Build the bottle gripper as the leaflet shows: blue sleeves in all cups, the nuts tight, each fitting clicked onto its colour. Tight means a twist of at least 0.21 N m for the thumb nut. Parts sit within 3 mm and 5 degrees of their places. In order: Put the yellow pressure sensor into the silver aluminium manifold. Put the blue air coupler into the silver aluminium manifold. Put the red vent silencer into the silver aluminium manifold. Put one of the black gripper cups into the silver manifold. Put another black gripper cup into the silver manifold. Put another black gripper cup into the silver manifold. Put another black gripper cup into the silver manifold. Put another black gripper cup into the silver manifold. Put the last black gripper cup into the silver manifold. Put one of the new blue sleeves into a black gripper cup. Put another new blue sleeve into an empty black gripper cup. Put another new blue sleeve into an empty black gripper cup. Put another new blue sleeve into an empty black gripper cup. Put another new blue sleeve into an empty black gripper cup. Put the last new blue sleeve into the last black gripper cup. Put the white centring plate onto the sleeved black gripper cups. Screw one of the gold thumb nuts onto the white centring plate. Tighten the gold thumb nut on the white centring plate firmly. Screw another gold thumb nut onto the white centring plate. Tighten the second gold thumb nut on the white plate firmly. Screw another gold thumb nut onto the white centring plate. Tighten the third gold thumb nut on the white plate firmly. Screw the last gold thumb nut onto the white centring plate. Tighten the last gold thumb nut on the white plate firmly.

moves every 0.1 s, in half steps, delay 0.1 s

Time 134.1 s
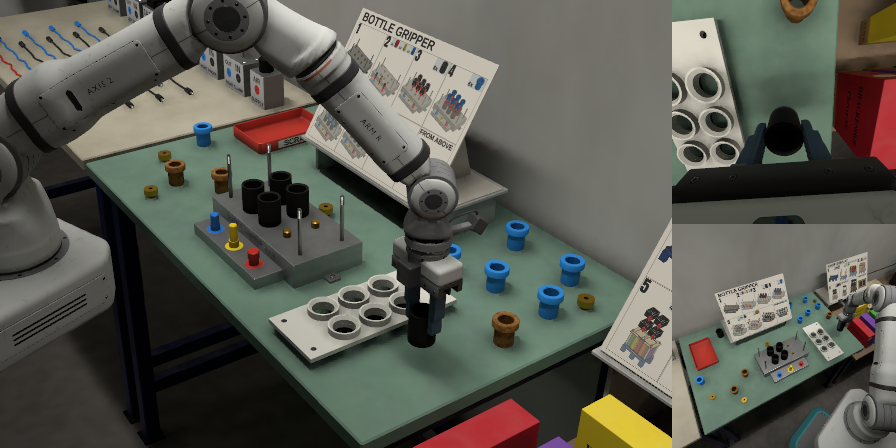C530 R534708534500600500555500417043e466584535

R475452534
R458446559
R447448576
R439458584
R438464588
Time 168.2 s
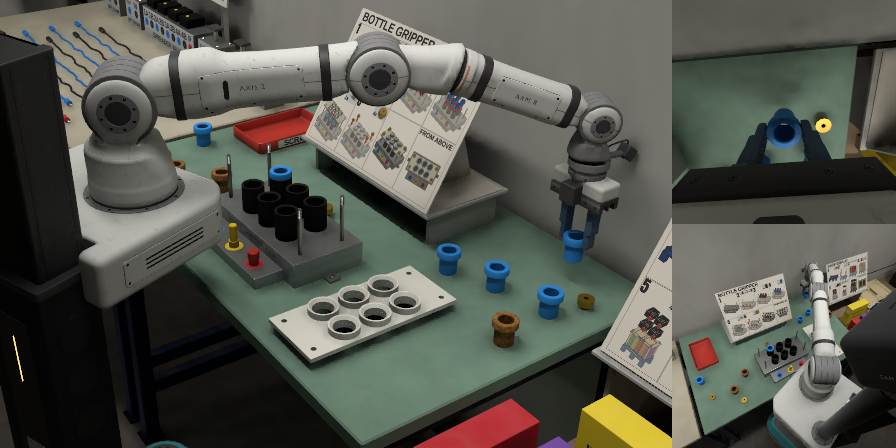C530 R606705594499600500556500417042e516620590

R431460512
R407466515
R393474516500500500500
R385482518
R384484520
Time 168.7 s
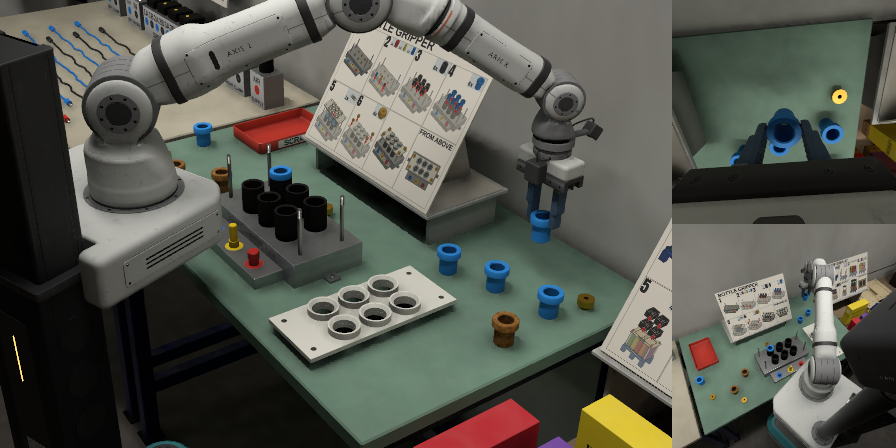C530 R586697597501600500556499417042e504587592

R384486522
R386488524
R387488526
R388488530
R386486532
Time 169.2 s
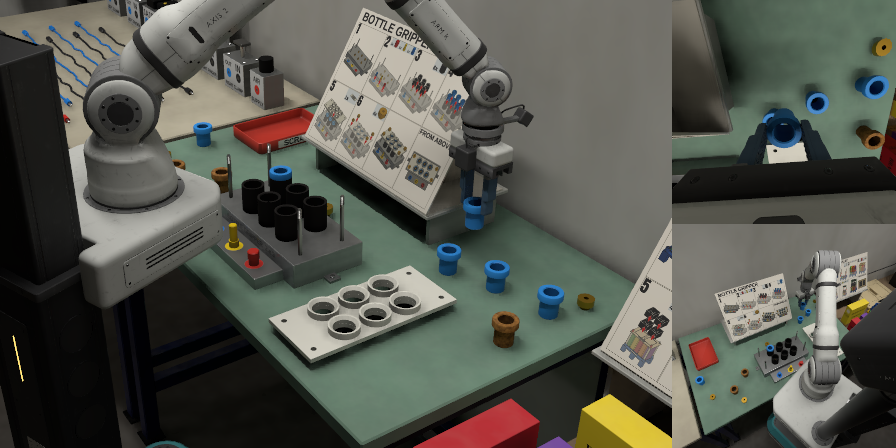C530 R557693603501600500556499417042e489567595

R389486534
R389486535
R392488537
R392488541
R393488545
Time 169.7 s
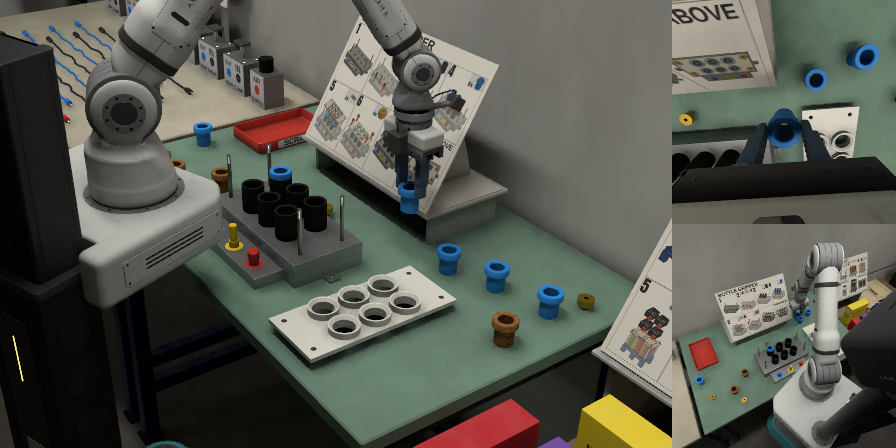C530 R529690612501600500556499417042e473555600

R394486549
R397486550
R397488552
R397490552
R399494552
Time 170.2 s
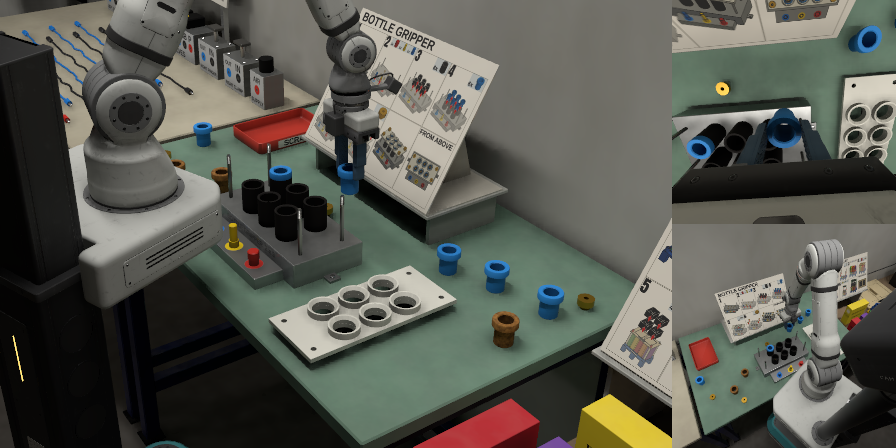C530 R502687624500600499556499417042e458547605

R403500551
R425510540
R452518525
R478518513
hold
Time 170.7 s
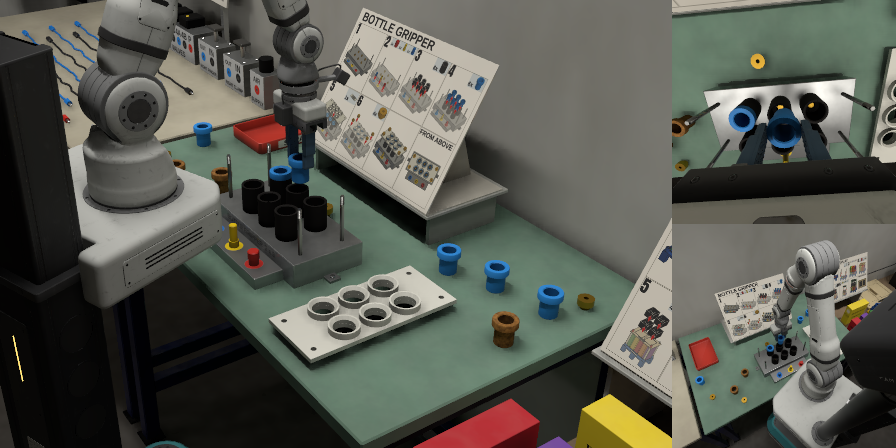C530 R483689634500600500556500417042e451546611

hold
hold
R502508500
R502520502
R502530502
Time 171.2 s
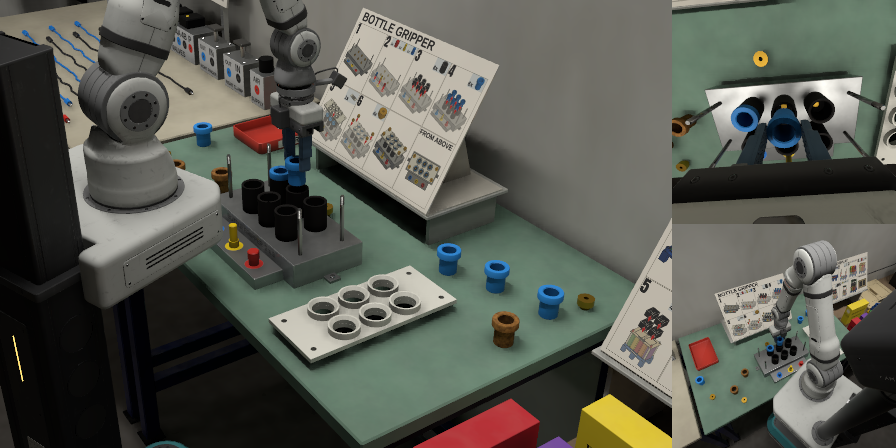C530 R483690634500600500556500417042e453547612

R500534500
R500538500
R500542500
R500534500
R500522500
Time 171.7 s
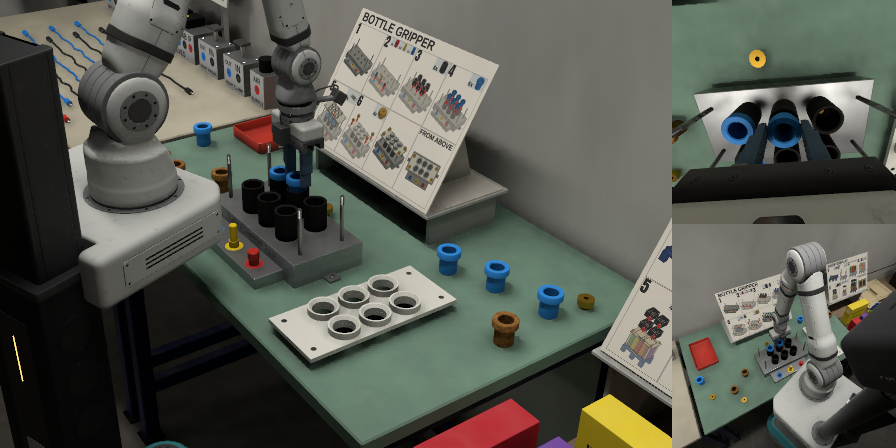C530 R483700634500600500556500417042e461553618

hold
hold
R500504498500500500515
R500504498500500500509
hold
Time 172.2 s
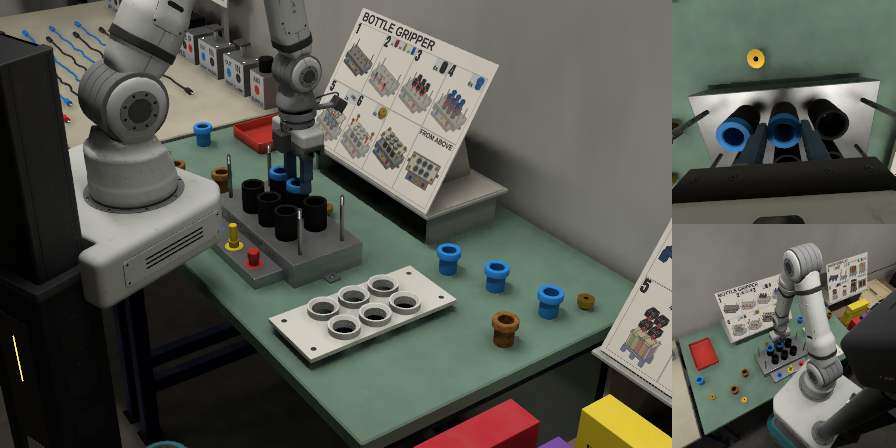C530 R483701634500600500556500417042e462553619

hold
hold
R498498500
hold
hold
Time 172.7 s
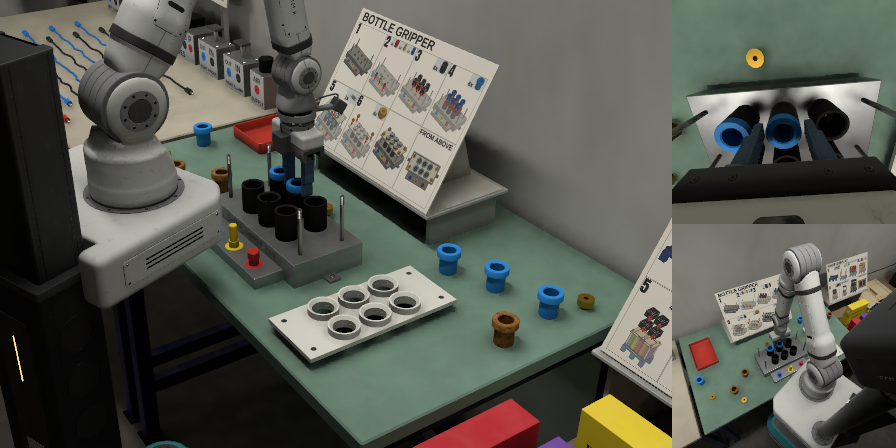C530 R483702634500600500556500417051e462553619

hold
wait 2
R500478500
R505456497
R537452483
R571464469500500500515
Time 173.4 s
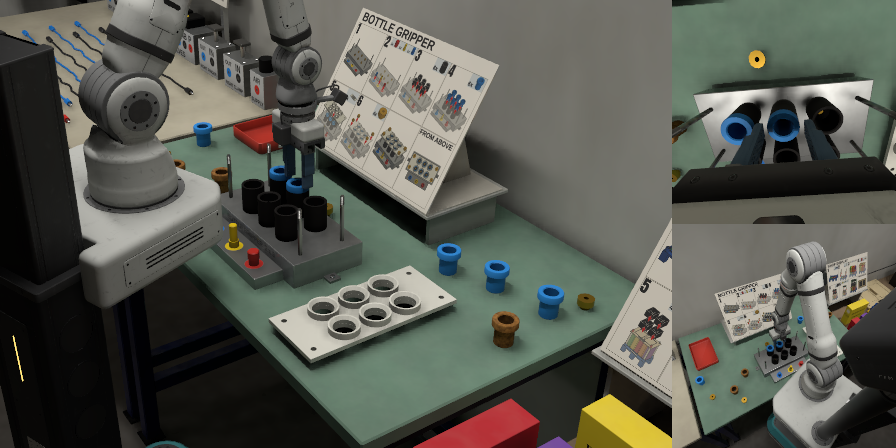C530 R485695633500600500556500417051e458549614

R600484461
R607500457
R607510455
R608512453
R608514451
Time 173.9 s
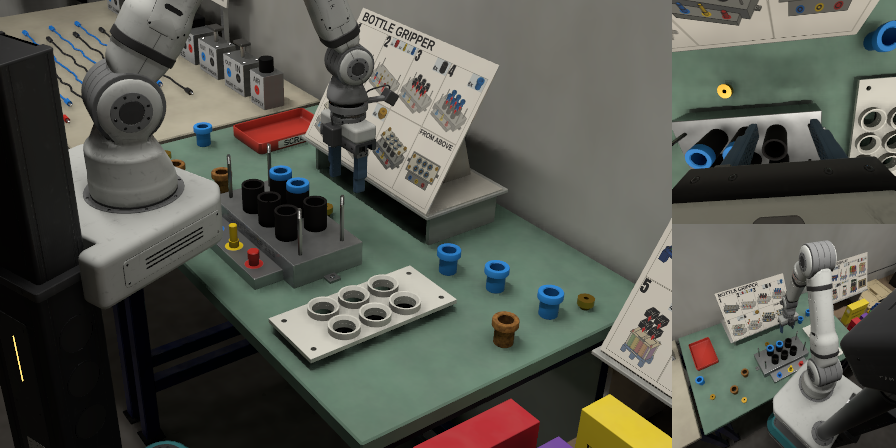C530 R511695622499600500556501417066e470554606

R605514449
R605514447
R603514446
R602514444
R600514442
